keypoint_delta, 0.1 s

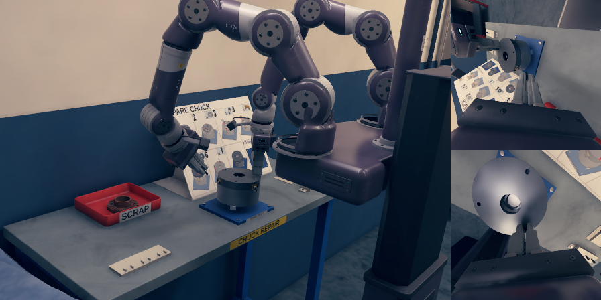R 132 492 1366, 0 100 0, 0 0 100, 9. L -35 444 1217, 47 71 53, -47 71 -53, 4. Base. Camera 616, 2 30 95, 100 -7 0

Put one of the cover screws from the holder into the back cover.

R500501500500499509500499492 L500500500502497503497503498 B500500500
